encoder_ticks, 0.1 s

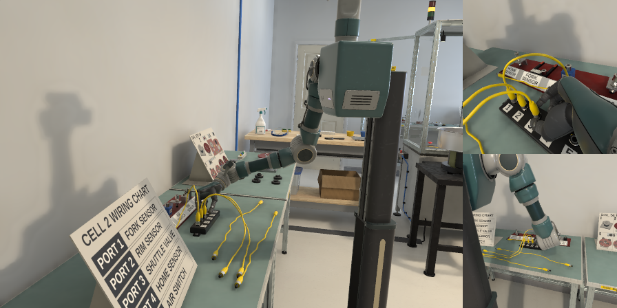R joints 2 22 0 68 88 -52 -33, 489 -187 51, -1 73 -68, 99 8 7, 12, tips 14 28 123, 16 67 126, 6 43 70, -10 41 64, -21 39 58. Torso joints 915. Base. Camera 459 1193 535, -5 -98 -18, -100 4 3
2074,2297,2052,2823,3055,1458,1677,12,14,28,123,16,67,126,6,43,70,-10,41,64,-21,39,58,915,0,0,2048

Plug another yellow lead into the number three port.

2075,2298,2053,2821,3056,1457,1676,18,14,24,124,15,71,126,6,43,71,-10,41,65,-21,39,59,915,0,0,2048
